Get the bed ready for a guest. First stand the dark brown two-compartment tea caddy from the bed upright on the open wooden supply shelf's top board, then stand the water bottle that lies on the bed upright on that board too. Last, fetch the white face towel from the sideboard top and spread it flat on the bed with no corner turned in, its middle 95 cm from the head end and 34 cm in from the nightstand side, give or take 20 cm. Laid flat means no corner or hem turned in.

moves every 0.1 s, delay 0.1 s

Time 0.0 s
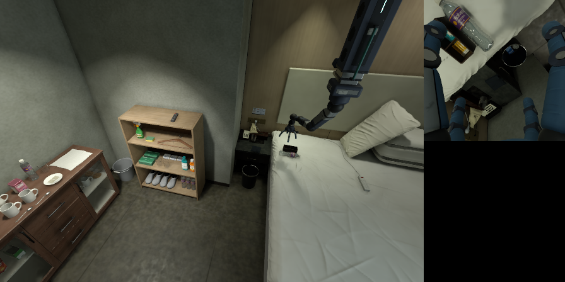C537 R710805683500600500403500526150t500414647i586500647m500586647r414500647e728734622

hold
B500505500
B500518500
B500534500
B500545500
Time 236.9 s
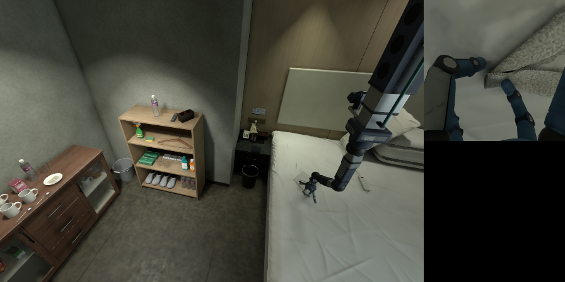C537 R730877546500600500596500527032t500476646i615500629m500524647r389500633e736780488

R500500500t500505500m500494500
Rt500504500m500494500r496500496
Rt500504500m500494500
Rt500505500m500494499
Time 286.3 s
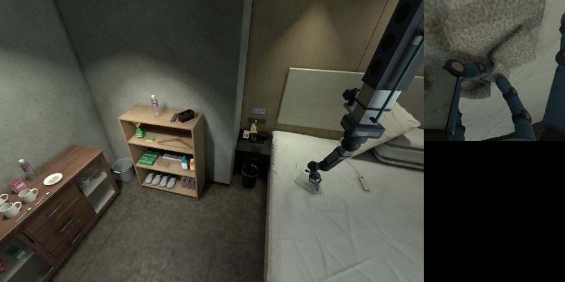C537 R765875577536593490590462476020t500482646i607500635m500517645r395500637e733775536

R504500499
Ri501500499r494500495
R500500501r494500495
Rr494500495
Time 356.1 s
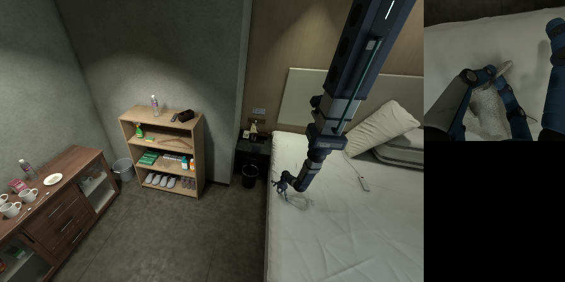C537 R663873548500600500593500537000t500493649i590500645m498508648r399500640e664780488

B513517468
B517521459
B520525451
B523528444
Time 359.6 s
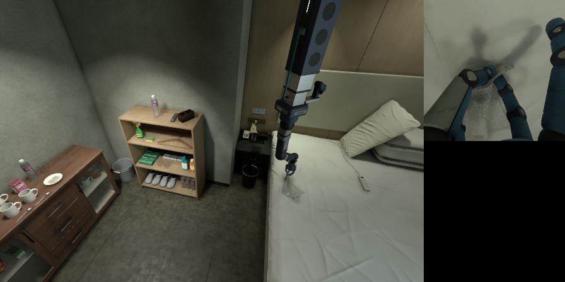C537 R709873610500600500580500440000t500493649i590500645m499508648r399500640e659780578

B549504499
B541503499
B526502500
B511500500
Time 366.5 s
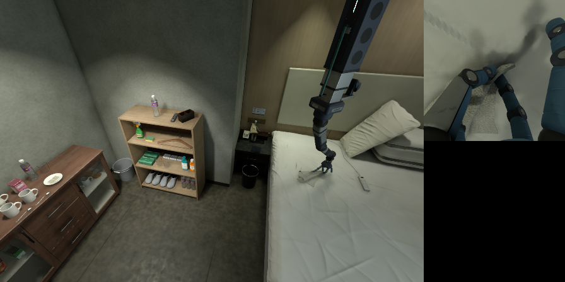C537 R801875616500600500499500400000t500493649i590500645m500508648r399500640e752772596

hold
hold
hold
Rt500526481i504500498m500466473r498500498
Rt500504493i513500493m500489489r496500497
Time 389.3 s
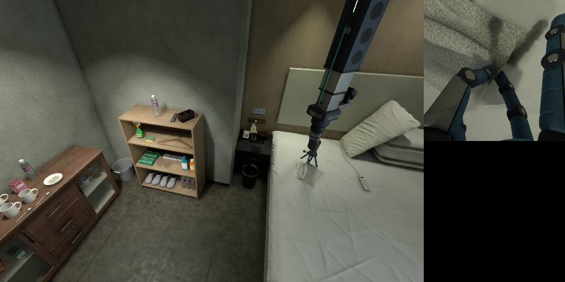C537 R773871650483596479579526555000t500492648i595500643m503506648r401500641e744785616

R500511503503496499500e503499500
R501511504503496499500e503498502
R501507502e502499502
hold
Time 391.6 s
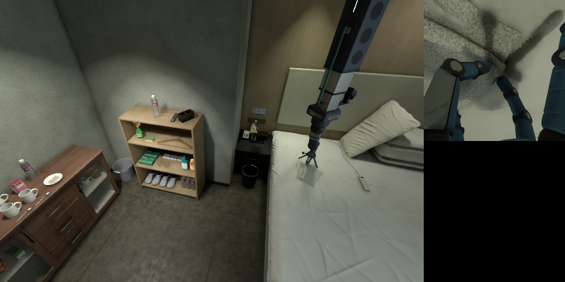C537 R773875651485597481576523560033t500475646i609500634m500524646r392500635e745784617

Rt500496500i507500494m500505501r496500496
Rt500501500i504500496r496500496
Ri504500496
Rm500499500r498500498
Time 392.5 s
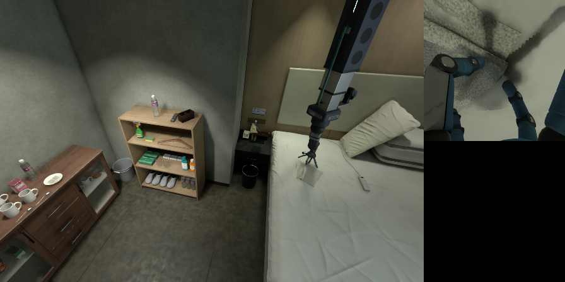C537 R774875652486597482576522561041t500471646i614500629m500529646r392500635e744785616

R501491501509500493500
R500485499511500491500
R495480498510500492500
R492476496507500494500
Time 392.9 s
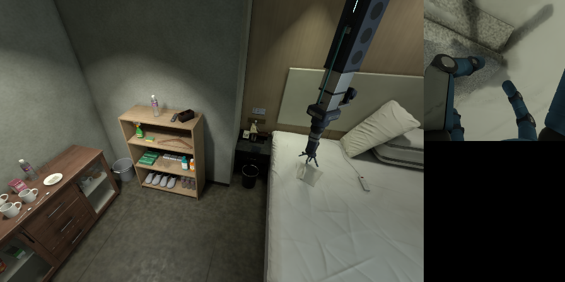C537 R773869652497600497578504562041t500472646i614500629m500529646r392500635e734792603

R488474496
R486475495
R485476494500500500500
R484476493
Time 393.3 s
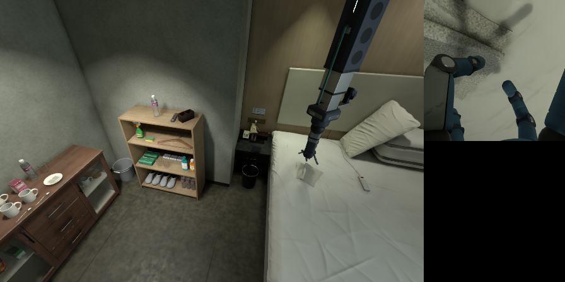C537 R768858650500600500578500563041t500472646i614500629m500529646r392500635e728795596

R486479493
R489483494
R493490496
hold
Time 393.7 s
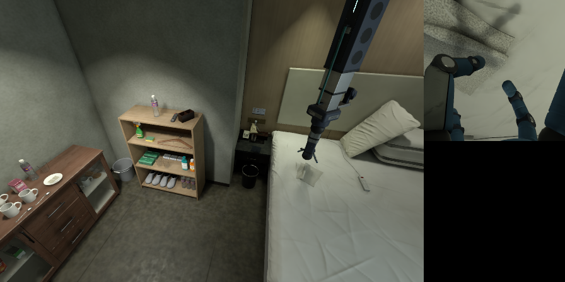C537 R763850647500600500578500563041t500472646i614500629m500529646r392500635e725795593

R500499500
hold
hold
B497497500
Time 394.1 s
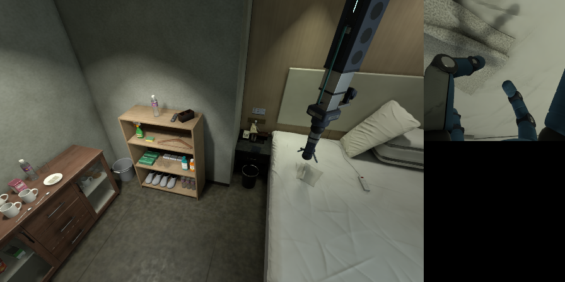C537 R763850647500600500578500563041t500472646i614500629m500529646r392500635e725795593

B489489500
B478479500
B469470500
B463463500
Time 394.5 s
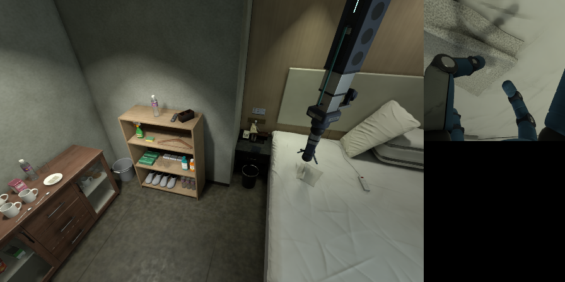C537 R758850636500600500578500563041t500472646i614500629m500529646r392500635e720795582

B459459500
B457458500
B458459500
B462463500
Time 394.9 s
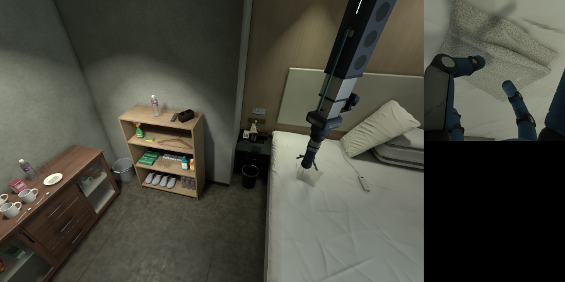C537 R747850612500600500578500563041t500472646i614500629m500529646r392500635e709795558

B468469500
B476477500
B486486500
hold
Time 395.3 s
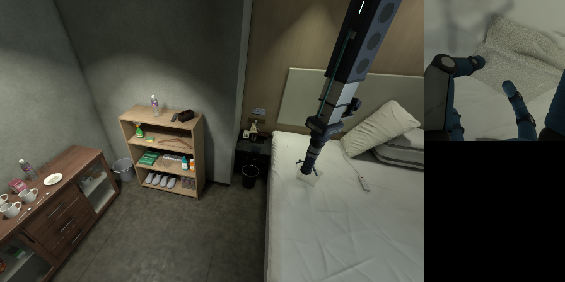C537 R741850598500600500578500563041t500472646i614500629m500529646r392500635e703795544

hold
hold
hold
hold
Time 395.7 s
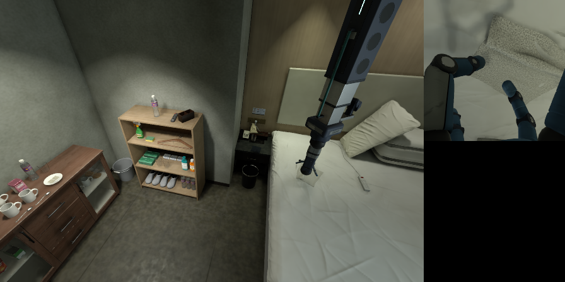C537 R741850599500600500578500563041t500472646i614500629m500529646r392500635e703795544

hold
R498502501500494500500
R495503502500489500500
R493504503500485500500
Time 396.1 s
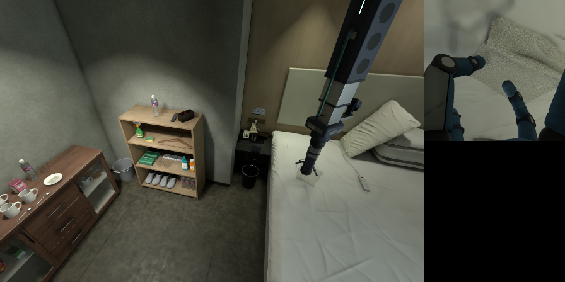C537 R740851599500600500573500569041t500472646i614500629m500529646r392500635e703795544

R493505503500482500500
R493505503500481500500
R492505503500482500500
R492505503500482500500
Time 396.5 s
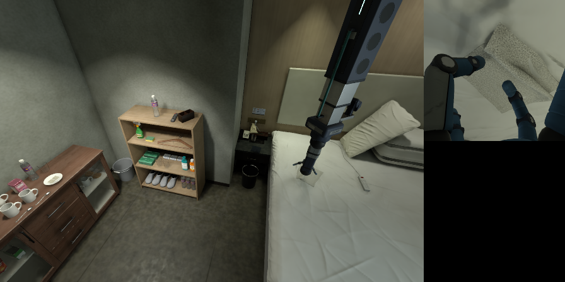C537 R737853600500600500551500586041t500472646i614500629m500529646r392500635e702795544

R493505502500482500500
R493504502500484500500
R494504502500487500500
R497502502500492500500
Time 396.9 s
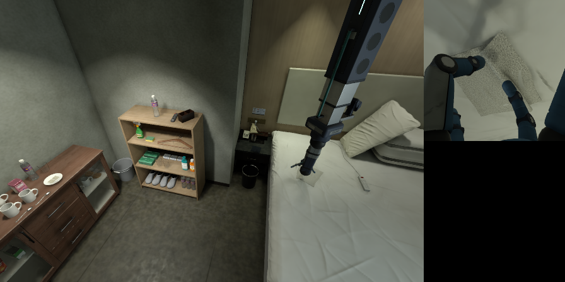C537 R734855601500600500528500596041t500472646i614500629m500529646r392500635e701796543

hold
hold
hold
R504500493
R508500486
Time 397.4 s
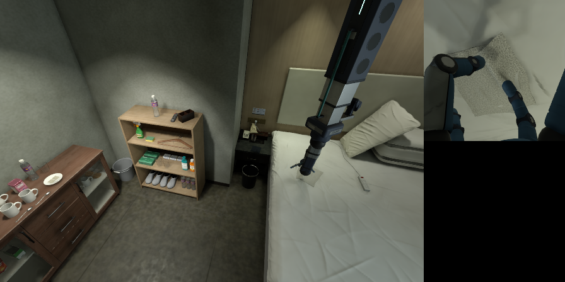C537 R734855601500600500526500597041t500472646i614500629m500529646r392500635e701796543

R510500483
R509500485
R505500491500500500500
hold
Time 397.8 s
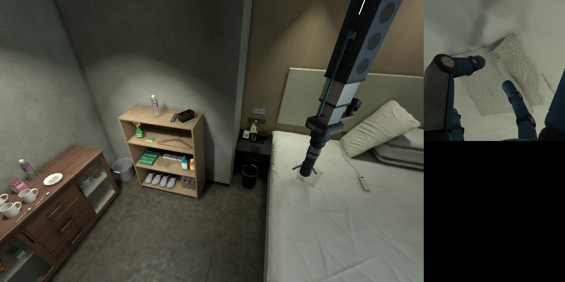C537 R738855595500600500526500596041t500472646i614500629m500529646r392500635e700796540

hold
hold
hold
R503507506500504500500
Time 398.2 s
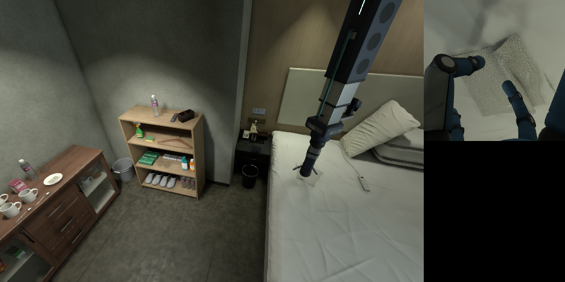C537 R738855595500600500526500597041t500472646i614500629m500529646r392500635e700796540

R507515512500509500500
R509520516500513500500
R509524517500515500500
R508526517501515500500
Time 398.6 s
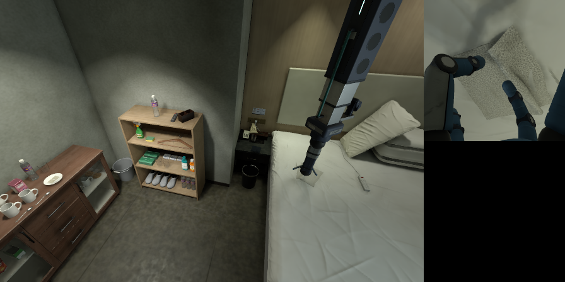C537 R741862600500600499540501591041t500472646i614500629m500529646r392500635e704795546

R508526516501514500500
R504523510500510500500
R502519505
R500515501501501499500
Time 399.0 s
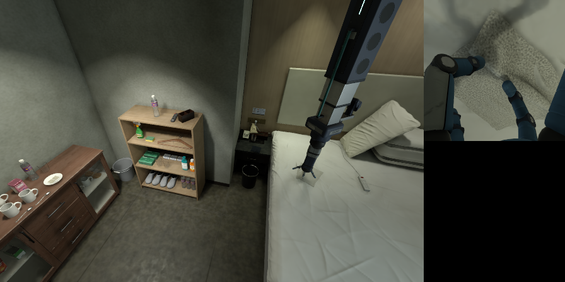C537 R743873606500600499556501583041t500472646i614500629m500529646r392500635e708793552

R500511499
R500506499500500500500
hold
hold
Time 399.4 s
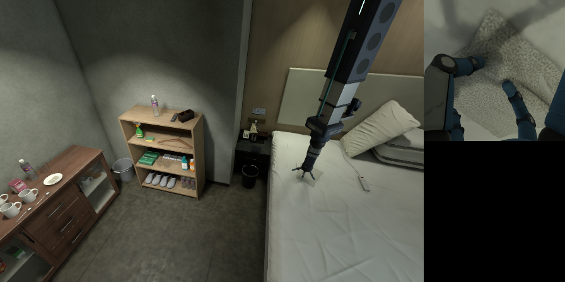C537 R744877605500600500556500583041t500472646i614500629m500529646r392500635e708793553

hold
R497500502
R494500505
R493500506
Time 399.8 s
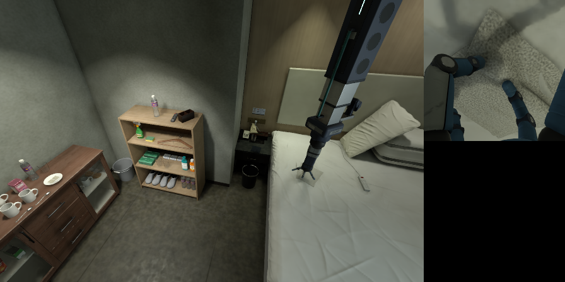C537 R743877606500600500556500583041t500472646i614500629m500529646r392500635e708793553

R494500505
R494500505
R493500506
R493500506
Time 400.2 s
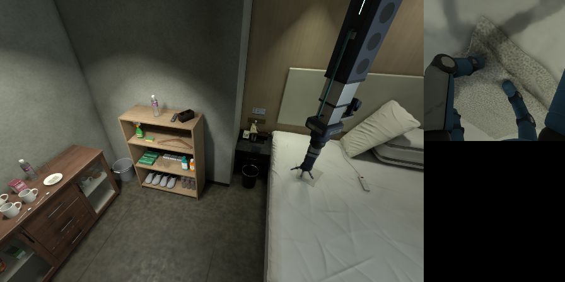C537 R740877608500600500556500583041t500472646i614500629m500529646r392500635e707793554

R494500504
R496500502
hold
hold
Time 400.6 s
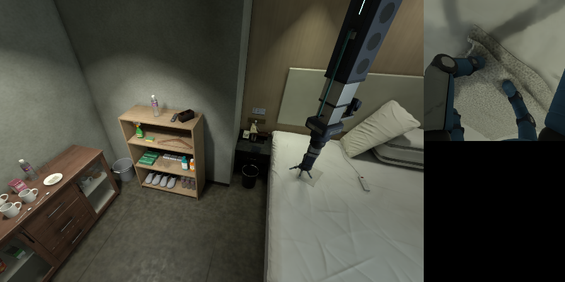C537 R738877610500600500556500583041t500472646i614500629m500529646r392500635e707793555

hold
R500494501
R500488501
R500486500
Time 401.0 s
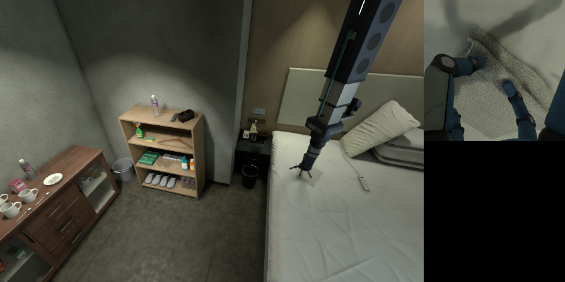C537 R738874610500600500556500583041t500472646i614500629m500529646r392500635e707793554

R500486500
R500486500
R500487499
R500492499
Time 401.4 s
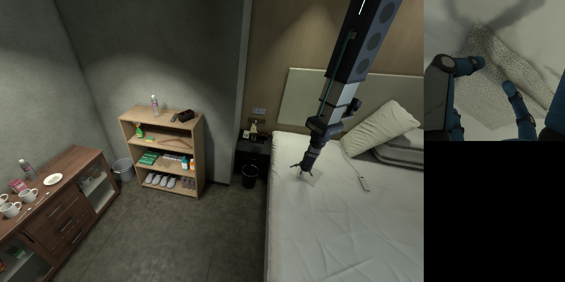C537 R738868610500600500556500583041t500472646i614500629m500529646r392500635e706794552

hold
hold
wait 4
R500500501
hold
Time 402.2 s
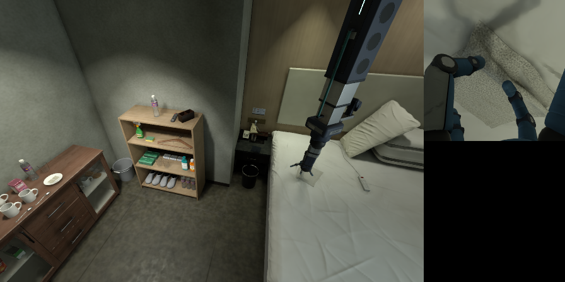C537 R738867610500600500556500583041t500472646i614500629m500529646r392500635e706794553

hold
hold
R502500493
R504500486
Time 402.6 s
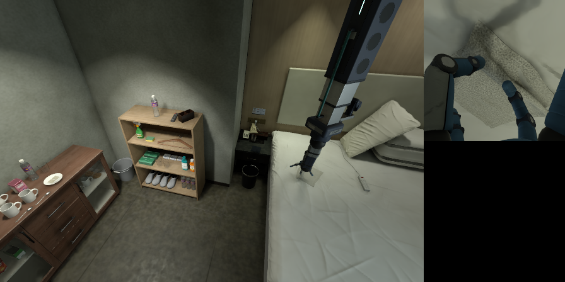C537 R738867609500600500556500583041t500472646i614500629m500529646r392500635e706794552

R504501483
R502500485
R501500491
hold
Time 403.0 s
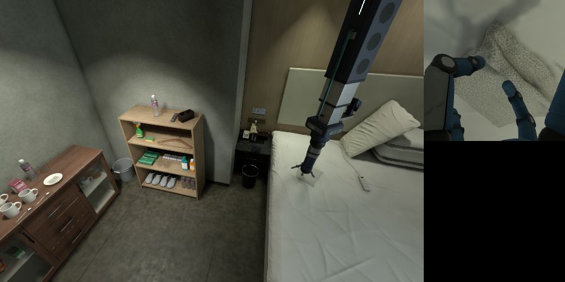C537 R739867603500600500556500583041t500472646i614500629m500529646r392500635e704795547

hold
hold
B501500500
R499500499
R498500499 B502500500
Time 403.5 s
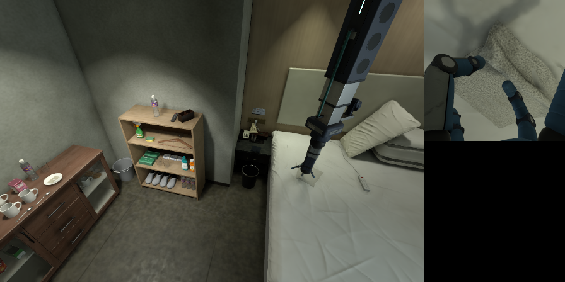C537 R739868603500600500556500583041t500472646i614500629m500529646r392500635e704795547

R497500499 B503500500
R497500499 B504500500
R496500498 B505501500
R494500497 B505501500
